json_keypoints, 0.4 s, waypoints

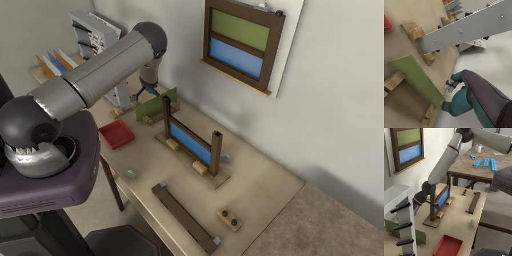R 345 599 120, 45 27 -85, -51 86 0, 26, tips 15 26 124, 23 68 125, 6 67 125, -10 40 66, -22 39 60. Camera 316 -446 845, 15 72 -68, 98 -20 0
{"arm": {"points": [290.7, 567.1, 221.6, 357.1, 579.4, 119.7, 333.4, 619.3, 119.6], "thumb": [15.1, 26.2, 124.5], "index": [23.3, 67.8, 124.9], "middle": [6.0, 67.4, 124.9], "ring": [-10.0, 40.4, 66.1], "little": [-21.5, 39.0, 59.9]}}

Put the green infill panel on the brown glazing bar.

{"arm": {"points": [290.0, 566.5, 184.2, 356.6, 578.9, 82.4, 332.9, 618.8, 82.4], "thumb": [15.3, 26.9, 123.6], "index": [23.3, 67.7, 124.9], "middle": [6.0, 66.8, 124.7], "ring": [-10.0, 40.4, 66.5], "little": [-21.1, 39.0, 59.3]}}
